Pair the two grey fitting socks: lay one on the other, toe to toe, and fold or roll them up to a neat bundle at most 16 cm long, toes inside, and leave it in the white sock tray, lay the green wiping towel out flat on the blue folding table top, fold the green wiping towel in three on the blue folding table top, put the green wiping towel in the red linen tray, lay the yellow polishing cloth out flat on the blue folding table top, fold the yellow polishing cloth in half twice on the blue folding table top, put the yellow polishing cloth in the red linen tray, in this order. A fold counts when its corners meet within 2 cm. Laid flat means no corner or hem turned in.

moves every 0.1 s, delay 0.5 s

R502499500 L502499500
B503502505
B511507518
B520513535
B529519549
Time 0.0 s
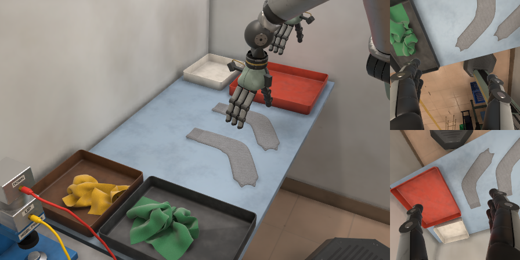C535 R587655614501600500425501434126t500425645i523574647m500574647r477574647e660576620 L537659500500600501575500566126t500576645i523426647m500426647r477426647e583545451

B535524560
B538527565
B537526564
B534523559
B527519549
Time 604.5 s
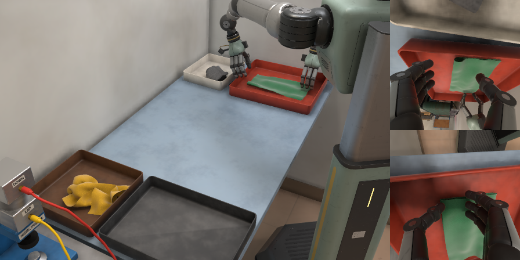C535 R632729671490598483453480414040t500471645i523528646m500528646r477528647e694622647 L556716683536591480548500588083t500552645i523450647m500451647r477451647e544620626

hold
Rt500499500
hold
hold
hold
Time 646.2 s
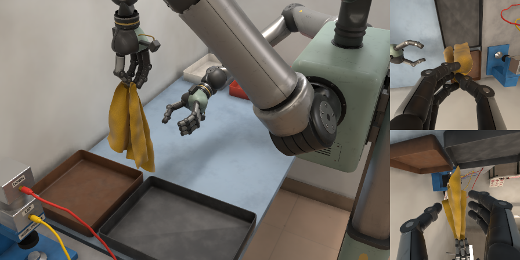C535 R480683520440529425578500438051t500465645i523534646m500534646r477534647e587625600 L457627484500600499431500428000t500509645i523501645m500492647r477504644e494547417

R499495499 L507499498500511500500
R499496499 L507500498500511500500
R499495499 L506500498500511500500
R499495498499500500500 L506499497500511500500e497503500
R499495498499500501500 L506499497500511500500
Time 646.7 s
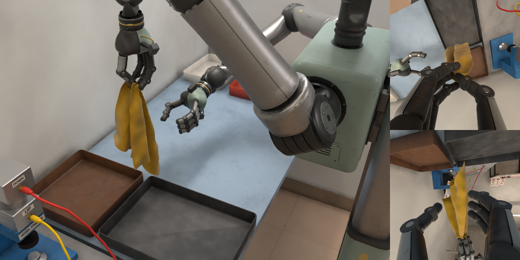C535 R479681520439528425578501437051t500465645i523534646m500534646r477533647e587625600 L460627483500600499416500445000t500509645i523501645m500492647r477504644e495546414

R499495498 L506499497500511500500
R499494498 L507499498500512500500
R499494498 L507499498500511500500
R499494498499500501500 L507499498500511500500
R499494498 L507500498500511499500
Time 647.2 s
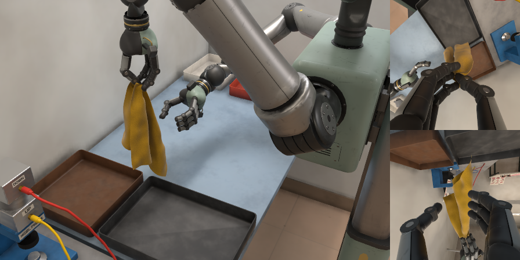C535 R478679520439527425578500437051t500465645i523534646m500534646r477533647e587625600 L463627482500600499407500462000t500509645i523501645m500491647r477504644e495547413

R499495498 L506500498500511499500
R499495499 L506499498500511500500
R499495499499500500500 L506499498501511500500
R499495499 L506499498501511500500e495504497
R499495498499500501500 L506499497500511500500
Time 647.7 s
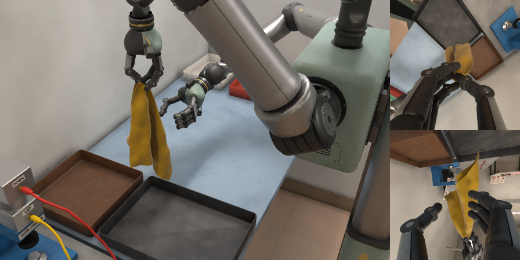C535 R477676519439525425578500437051t500465645i523534646m500534646r477533647e586624600 L466627481500600499401500483000t500509645i523501645m500491647r477504644e497545411

R498495498 L506500497500511500500
R499495498 L506500498500511500500
R500496499 L505499498500509500500
R500497499 L505499498500506500500m500510497
L503499498500503500500
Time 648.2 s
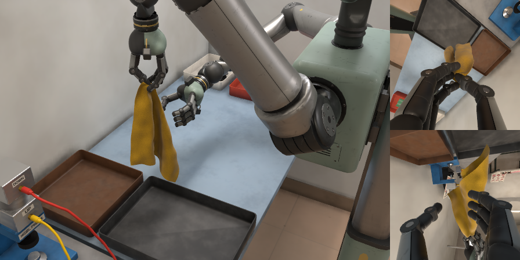C535 R476674519439524425578500437051t500465645i523534646m500534646r477533647e586624600 L469627481500600500400500504000t500509645i523501645m500491647r477504644e496546409

hold
Lt500490495
L501500499r500501500
Lt500490495
hold
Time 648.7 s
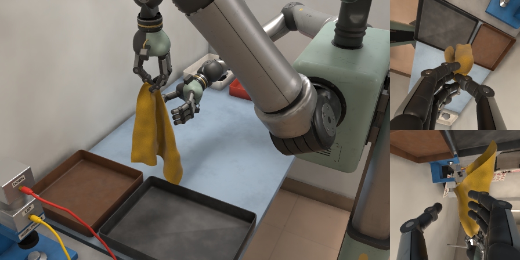C535 R475672519439523424578500437051t500465645i523534646m500534646r477533647e586623599 L471627480500600499402500520000t500508644i523501645m500491648r477504644e497545408

hold
hold
hold
hold
hold
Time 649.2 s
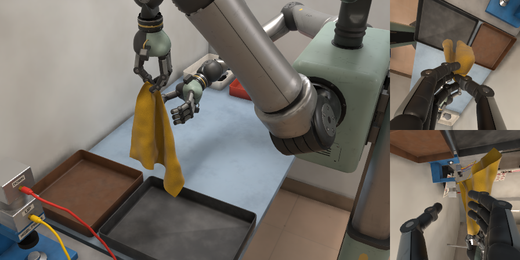C535 R475672519439523424578500437051t500465645i523534646m500534646r477533647e586624599 L471627480500600499402501520000t500508644i523501645m500491648r477504644e497545408

hold
hold
hold
hold
hold
